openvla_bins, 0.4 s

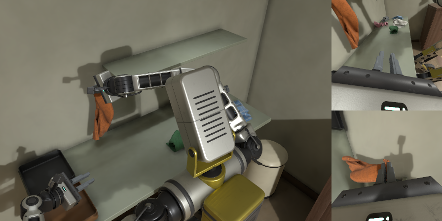R -280 -85 1065, -67 1 74, -34 -90 -29, 4. L -277 244 966, 59 -24 77, 65 71 -27, 17. Base. Camera 917, 0 -80 -60

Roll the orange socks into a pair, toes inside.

111 142 162 127 106 111 1 128 128 128 128 128 128 41 128 128 128
